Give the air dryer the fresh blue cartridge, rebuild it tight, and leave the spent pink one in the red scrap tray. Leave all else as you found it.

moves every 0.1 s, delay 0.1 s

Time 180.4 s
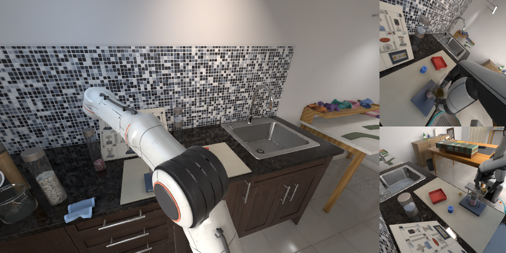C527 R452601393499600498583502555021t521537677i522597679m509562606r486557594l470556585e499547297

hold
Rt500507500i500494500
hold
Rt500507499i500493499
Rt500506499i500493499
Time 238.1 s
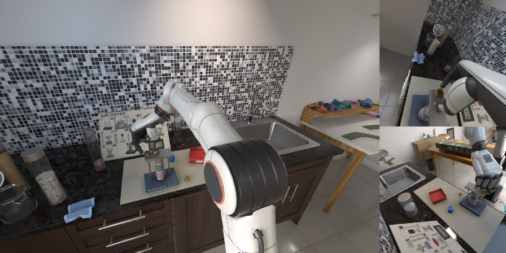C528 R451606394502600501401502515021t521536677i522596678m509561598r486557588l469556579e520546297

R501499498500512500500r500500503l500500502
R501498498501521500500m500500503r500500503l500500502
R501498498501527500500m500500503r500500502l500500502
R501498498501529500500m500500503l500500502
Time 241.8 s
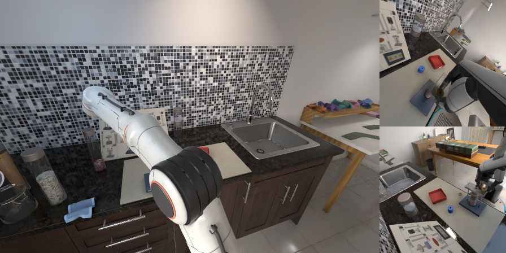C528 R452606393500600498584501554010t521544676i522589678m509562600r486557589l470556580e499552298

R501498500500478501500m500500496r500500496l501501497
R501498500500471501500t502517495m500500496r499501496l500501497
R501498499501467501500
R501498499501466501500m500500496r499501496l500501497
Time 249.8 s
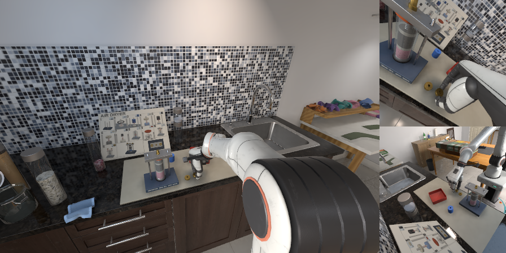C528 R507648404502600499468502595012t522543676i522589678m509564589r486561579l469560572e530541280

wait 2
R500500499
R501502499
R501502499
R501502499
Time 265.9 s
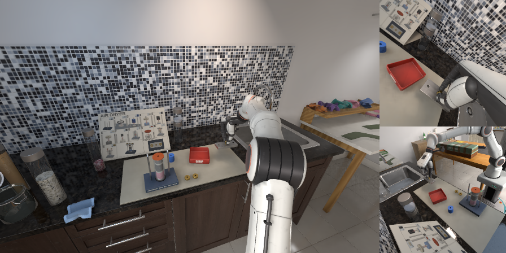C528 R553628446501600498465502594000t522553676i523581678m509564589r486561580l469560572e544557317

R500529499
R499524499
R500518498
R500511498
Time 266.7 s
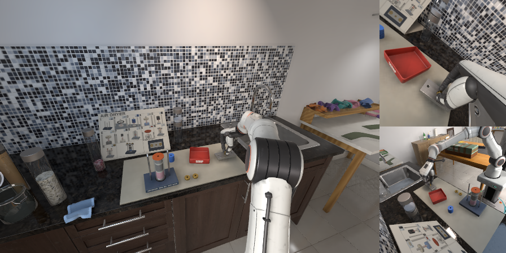C528 R554644446501600499466502594000t522553676i523581678m509564589r486561580l469560572e545558318

hold
hold
R498498498
hold
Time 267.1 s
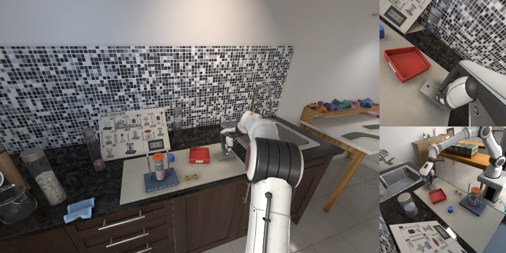C528 R554644446501600499466502594000t522553676i523581678m509564589r486561580l469560572e544558318

hold
hold
R500499499
R500501499
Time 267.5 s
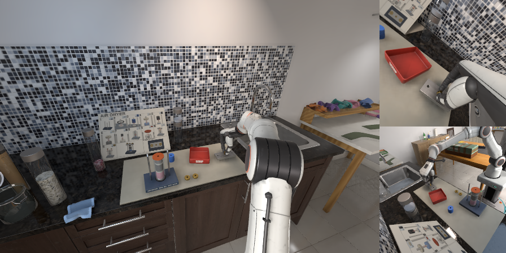C528 R553644446501600499466502594000t522553676i523581678m509564589r486561580l469560572e544558318

R500502499
R500502499
R500501499
R500501499
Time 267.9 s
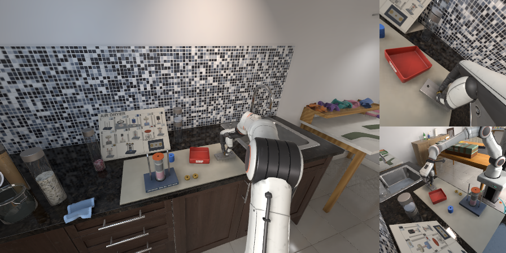C528 R554645446501600499466502594000t522553676i523581678m509564589r486561580l469560572e544558318

hold
R499500499
R499501499
R499501499
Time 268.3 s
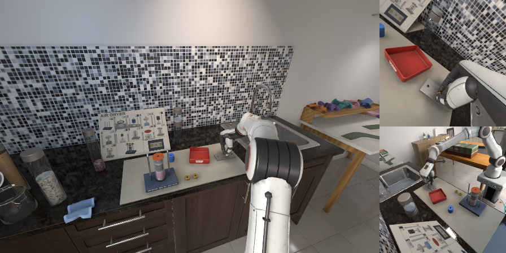C528 R554646446501600499466502594000t522553676i523580678m509564589r486561580l469560572e544558318

R500498499
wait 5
R499499499t502512497i502488496
Rt501505499i501495499
Rt500499500i500501500
Ri500501500
Rt500498499i500502499
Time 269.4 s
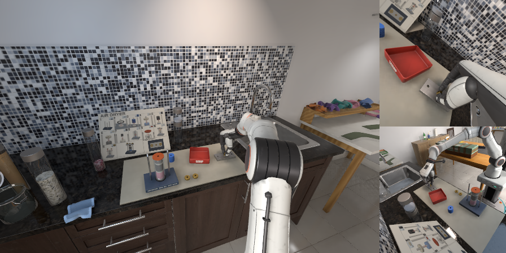C528 R553646446501600499466502594001t522551677i523582678m509564589r486561580l469560572e544558318

Rt500498500i499502500
Rt500495500i499505500m500499502r500499501l500499501
Rt500494500i499506500m500497505r500497504l501498505
Ri499505500m500496508r500496506l500498504
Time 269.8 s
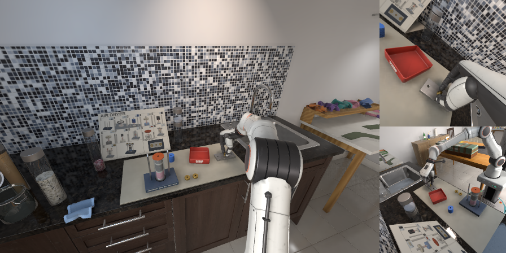C528 R553646446501600499466502594007t521547677i523586678m509563591r486560581l469559574e544559318

Rm499500508r500498508l501498508
Rm500500506l500499505
R500496499r500500504l500500504
R500494499m500500503r500500503l501500502
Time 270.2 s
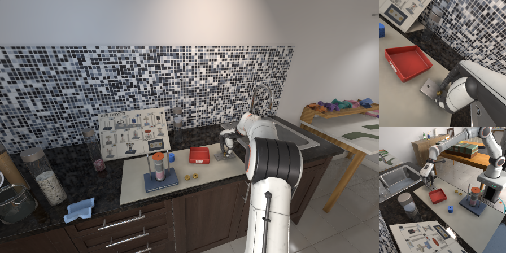C528 R553646446501600499466502594010t521544676i522589678m509561599r486558589l469557581e544558318

R500494499m499500503r500500503l501500502
Rm499500503r500500503l501500502
Rm500500503r500500503l500499502
Rm500500503
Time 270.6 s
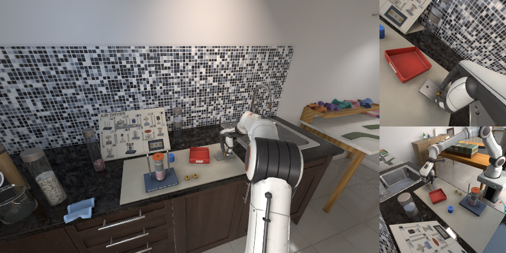C528 R553644446501600499466502594010t521544676i522589678m509561602r486557593l469556583e544558318

Rt500497500i499503500m500501503
R500496499t500491500i499508500l501500501
R500492499t500486500i499513500
R499483499t500483500i500517500
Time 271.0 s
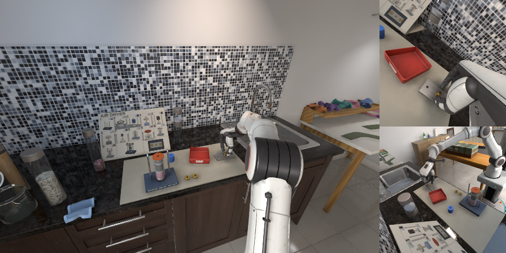C528 R553643446501600499466502594022t521536676i521596678m509562605r486557594l470556585e544558318

R498475498t500486500i500514500
R498465498t500492500
R497458498
R492457496
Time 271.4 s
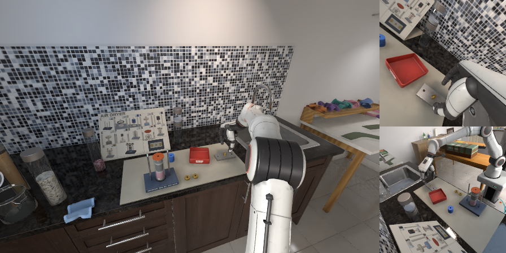C528 R553631446501600499466501594041t521523676i521610678m509562605r486557594l470556585e544557316

R486459493499499500500
R478466487499497500500
R471472483500496500500
R466480480500496500500
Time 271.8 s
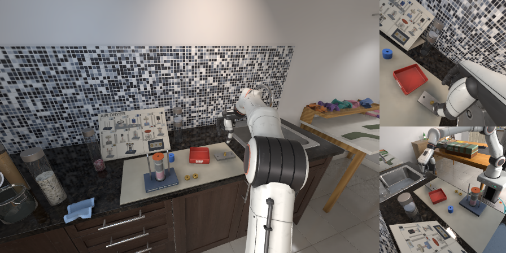C528 R544614441502600499463502593042t521523676i521610678m509562605r486557594l470556585e540552310

R462484478499496500500
R463486478499495500500
R464485478500495500500
R464486478500495501500
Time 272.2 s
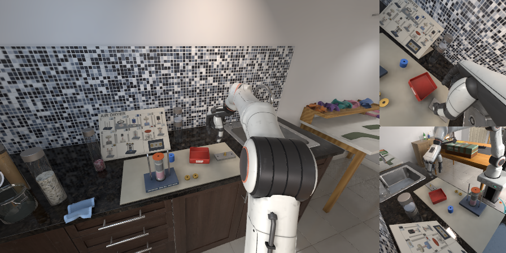C528 R527607432502600499457502590042t521523676i521610678m509562605r486557594l470556585e535547300

R464487478499495501500
R464487478499496500500
R464486479499496500500
R463486479499495501500
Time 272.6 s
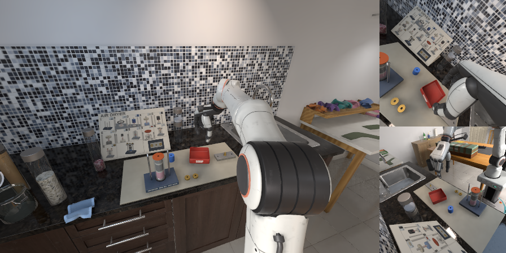C528 R511602422503600499451502587042t521523676i521610678m509562605r486557594l470556585e531544292

R464487479499495501500
R463488478500496501500
R463489479500496501500
R462492479
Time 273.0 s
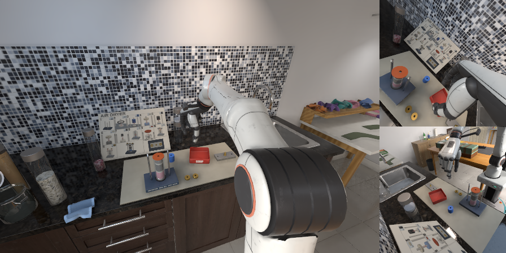C528 R495597413502600500445502583042t521523676i521610678m509562605r486557594l470556585e529542285

R461494479499498500500
R461496479
R461498480500499501500
R461501481
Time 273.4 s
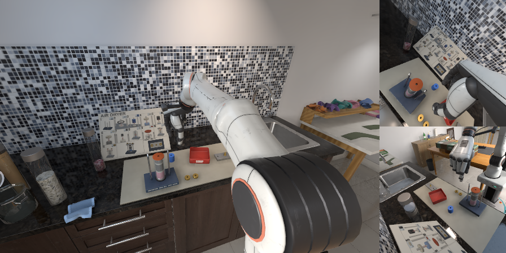C528 R479595405503600499444502583042t521523676i521610678m509562605r486557594l470556585e527541281

R462503481
R469510485
R478519488
R489523493
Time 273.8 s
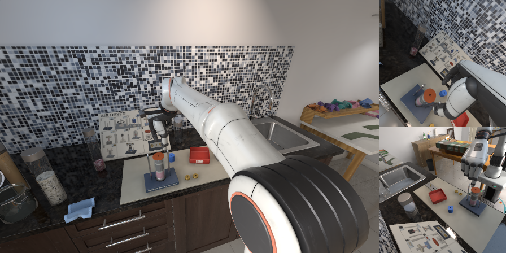C528 R464599399502600499443502582042t521523676i521610678m509562605r486557594l470556585e526541278

R498521497
R501515499
R501509500
R501504500
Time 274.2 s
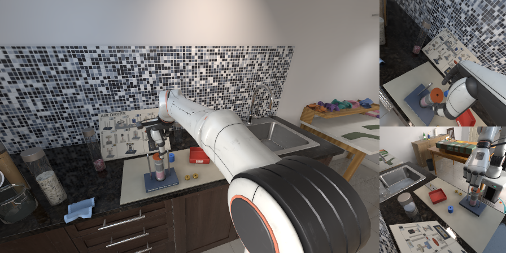C528 R462608397502600499443502582042t521523676i521610678m509562605r486557594l470556585e526540278

hold
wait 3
R502499499
hold
hold
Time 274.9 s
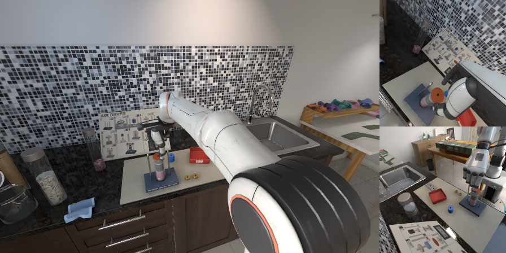C528 R462608397502600499443502582042t521523676i521610678m509562605r486557594l470556585e526540278

hold
Rt500502500i500499500
R501500500t500507500i500494500m500500498r500500498l500500499
R501502500t500502500i500499500m500499500r500499500l500499500
R502503499t500508499i500493499m500500498r500500498l500500498
R502504499t500498500i500501500m500500501r500500501l500500501
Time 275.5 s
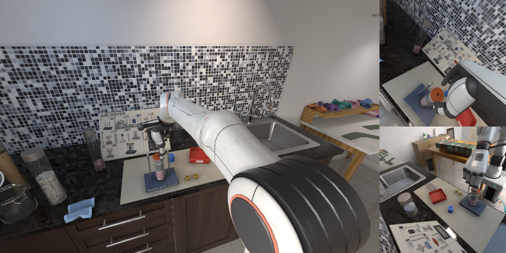C528 R462609398502600499443502582036t521527676i521607678m509562604r486557593l470556584e526540278

R501504499
R501505500l500500501
R501505500
R501505499
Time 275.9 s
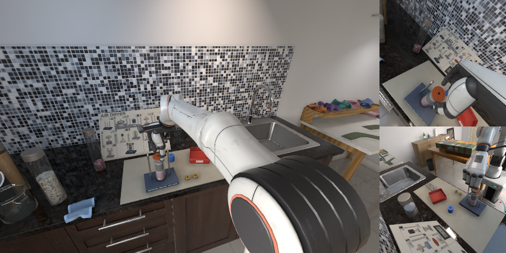C528 R462611398502600499443502582037t521526676i521607678m509562605r486557594l470556585e526540278

R501505499
R501504499
R501505499
R501505499
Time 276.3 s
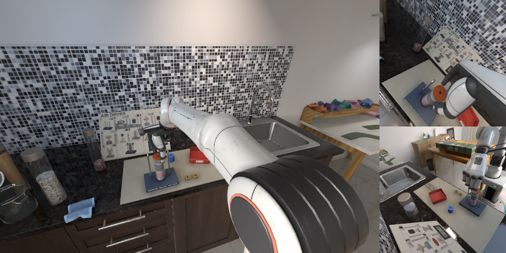C528 R462614398502600499443502582038t521526676i521608678m509562605r486557594l470556585e526541278

R501505499
R501504499
R501504499
R501504500
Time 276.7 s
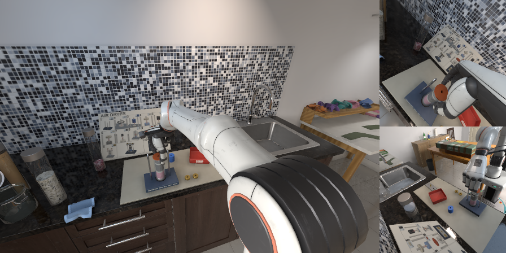C528 R462616397502600499443502582038t521526676i521608678m509562605r486557594l470556585e526541278

R501504500
R501502499
hold
R500499499
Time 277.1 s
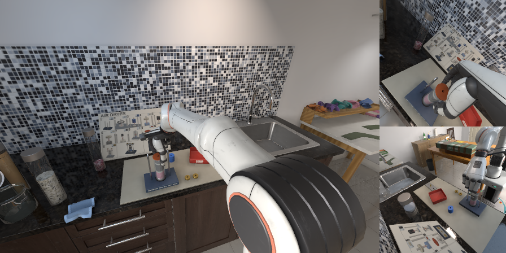C528 R463618398502600499443502582038t521525676i521608678m509562605r486557594l470556585e526541278

hold
hold
Rt500502500i500499500
Rt500505500i500495500
Rt500505500
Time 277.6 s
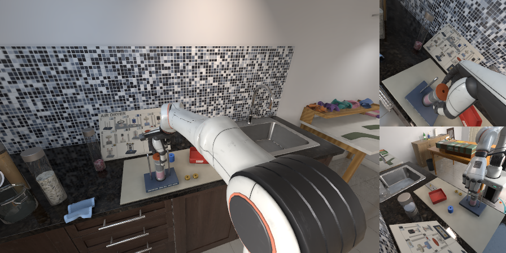C528 R462618398502600499443502582037t521526676i522607678m509562605r486557594l470556585e525541278

Rt500505500i500495500
Rt500504500i500495500
Rt500504500i500495500
Rt500503500i500495500
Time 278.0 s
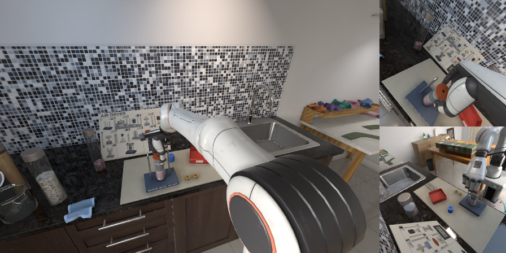C528 R462618398502600499443502582027t521532677i522601678m509562605r486557594l470556585e525541278

Rt500501500i500498500
Rt500506499i500493499m500500498r500500498l501500498
Rt501511498i501488497m500500495r500500496l501501496
Rt501513498i501487497r500500496
Rt501514497i501486497m500500495r500500496l501501496
Rt501515497m500500496r500500496l501501497
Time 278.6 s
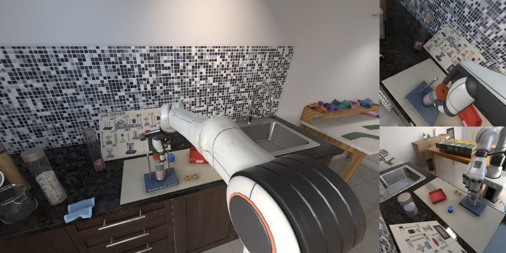C528 R462618398502600499443502582026t521533677i522598678m509562600r486557590l470557581e525541278

Rm500500496r500500496l501501497
Rm500500496r500501496l500501497
Ri502486497m500500496r500501496l500500497
Rm500500496r500501496l500500497
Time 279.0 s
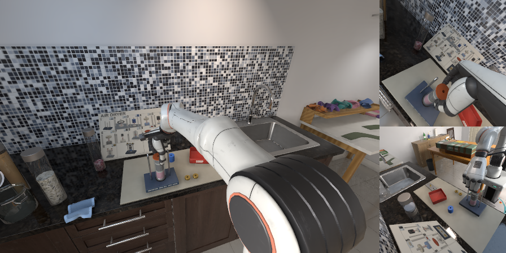C528 R462618398502600499443502582025t521534676i521599678m509562595r486558585l470558577e525541278

R501498499m500500496r499501496l500501497
R501496499
R501495500t501514497m500501497r499502498l500501498
R501494500
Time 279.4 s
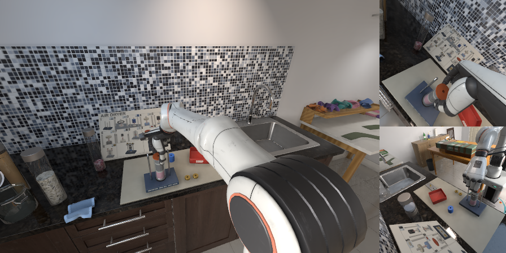C528 R462617397502600499443502582025t521534676i521599678m509562591r486559581l469559574e526541278

R501494499
R501493499m500501499r500502498l500501499
R501493499
R501493499
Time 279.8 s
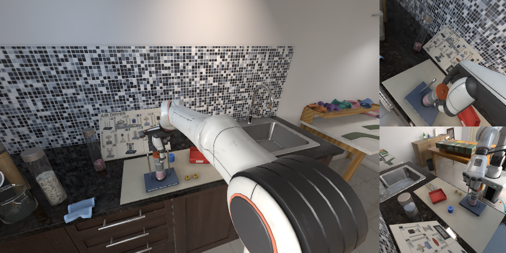C528 R462615398502600499443502582026t521534676i521599678m509564589r486561579l469560572e526540278

R501493500
R501493500
R501493499
R501495499
